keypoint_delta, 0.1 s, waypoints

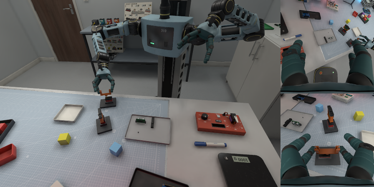R -241 502 671, 10 53 -84, -99 0 -12, 78, tips 19 -47 131, 19 47 131, -19 37 132, -19 -38 132. L 215 270 606, -58 66 -47, -79 -32 52, 112, tips 19 66 131, 19 -66 131, -19 -66 131, -19 66 131. Base. Camera 616, -4 63 78, 100 6 0

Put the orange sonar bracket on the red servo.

R499504497t500500500i500500500m500483498r500517498 L501500500499500500499500500 B500500500
